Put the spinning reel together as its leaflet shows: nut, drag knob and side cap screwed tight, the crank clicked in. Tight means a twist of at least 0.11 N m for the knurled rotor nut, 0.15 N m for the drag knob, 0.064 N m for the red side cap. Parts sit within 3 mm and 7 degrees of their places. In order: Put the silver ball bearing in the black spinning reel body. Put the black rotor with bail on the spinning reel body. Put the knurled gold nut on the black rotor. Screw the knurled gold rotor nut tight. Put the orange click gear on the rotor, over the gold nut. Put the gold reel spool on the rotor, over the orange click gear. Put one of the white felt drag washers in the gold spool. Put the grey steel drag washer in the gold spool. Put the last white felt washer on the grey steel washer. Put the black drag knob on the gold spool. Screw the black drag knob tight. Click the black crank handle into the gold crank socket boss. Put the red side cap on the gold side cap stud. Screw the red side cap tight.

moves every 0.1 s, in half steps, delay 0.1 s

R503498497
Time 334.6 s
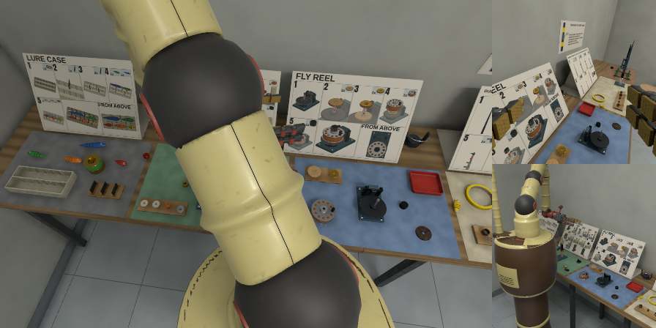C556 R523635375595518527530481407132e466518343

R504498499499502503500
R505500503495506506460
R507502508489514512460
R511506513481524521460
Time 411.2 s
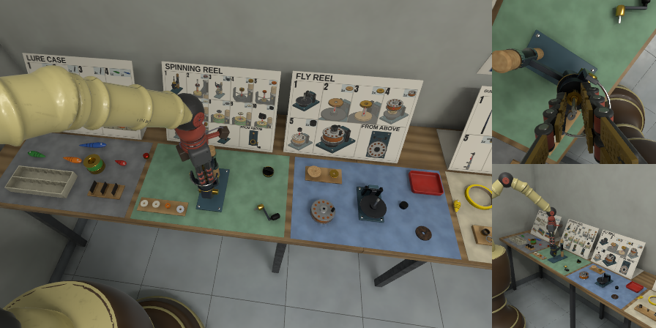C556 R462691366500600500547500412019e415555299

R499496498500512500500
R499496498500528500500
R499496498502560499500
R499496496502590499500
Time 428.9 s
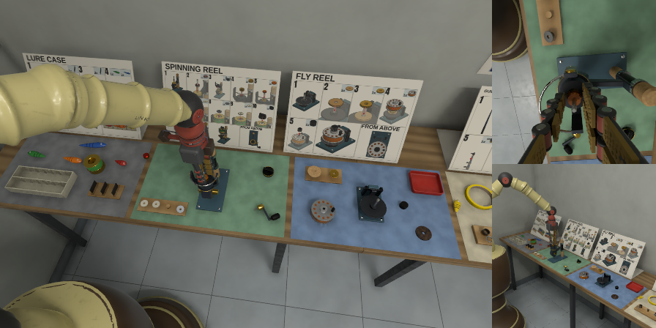C556 R462689366500600499516501599024e414554298

R497476497
R492462501499500496500
R487452504497498490540
R475454512496496482540
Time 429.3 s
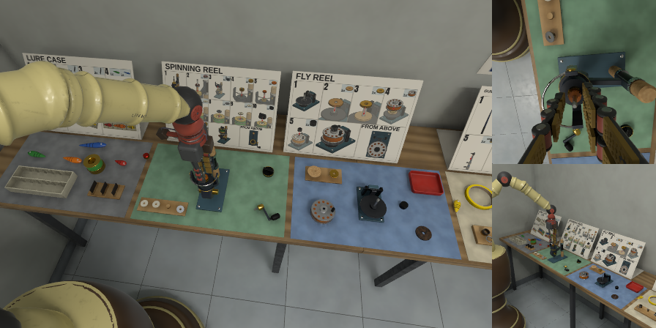C556 R462685366501600499516501599024e413553297

R460466519495496472540
R444484529495492464540
R431500535497486459536
R420512538505480456500
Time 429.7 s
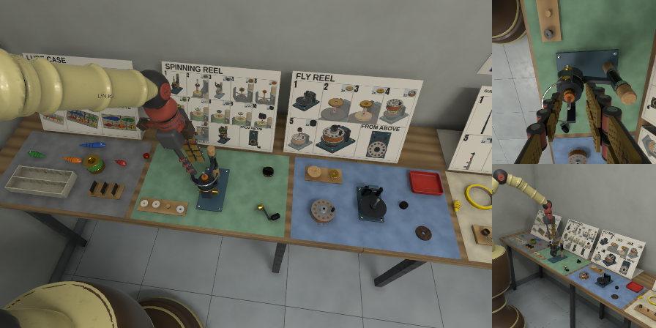C556 R454678370520598496512502599037e403549295

R410514540512472458500
R399518539516466465500
R390524538517462474500
R383528536515460482500
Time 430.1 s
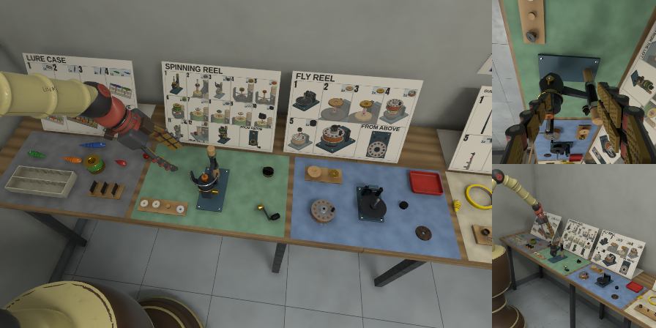C556 R436682379547588508493494600065e389550296

R376528534513460489500
R375528530508464498500
R373530524503468501500
R375528522497476503500
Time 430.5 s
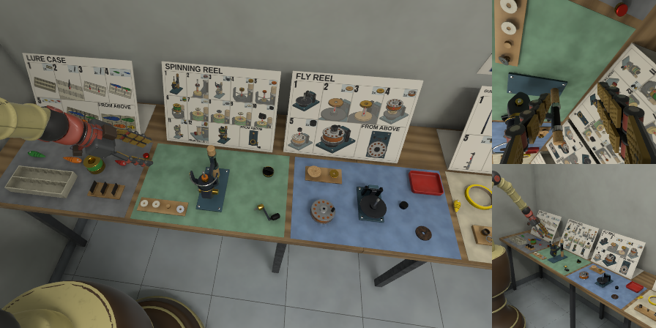C556 R411688386551581529466488593065e379554295

R373528518489482506500
R374526520480490511500
R379528522471494516500
R389526527466496526500
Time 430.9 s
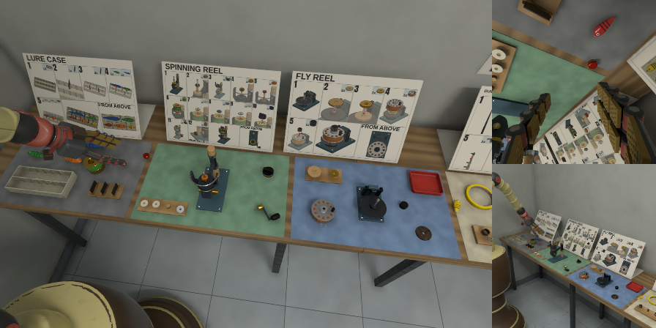C556 R384694390545584530454493588065e370557301

R398524529464494537500
R411524529466492545500
R427526528474490548500
R448528521483490543500
